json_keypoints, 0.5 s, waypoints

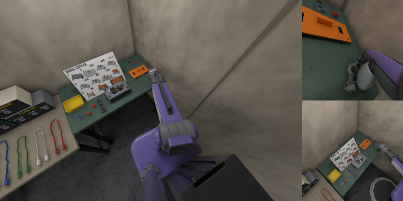R 679 -230 -1, 0 0 -100, 81 -59 0, 14, tips 17 24 105, 17 71 104, 7 33 80, -8 30 73, -17 31 63. Base. Camera 16 139 826, 45 -23 -86, -46 -89 0
{"arm": {"points": [679.3, -229.5, 118.6, 665.6, -219.8, -1.4, 692.7, -239.6, -1.4], "thumb": [16.9, 23.6, 104.5], "index": [17.4, 71.3, 104.4], "middle": [6.8, 33.0, 79.7], "ring": [-8.2, 29.6, 72.6], "little": [-16.5, 31.1, 63.4]}, "base": [0.0, 0.0, 0.000]}

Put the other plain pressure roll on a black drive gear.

{"arm": {"points": [679.3, -153.9, 160.4, 671.4, -147.1, 40.4, 686.1, -161.2, 40.4], "thumb": [17.2, 33.5, 101.3], "index": [19.1, 61.8, 100.6], "middle": [6.8, 31.1, 72.0], "ring": [-8.1, 27.6, 65.3], "little": [-16.2, 30.1, 57.8]}, "base": [-0.1, 0.0, 0.000]}
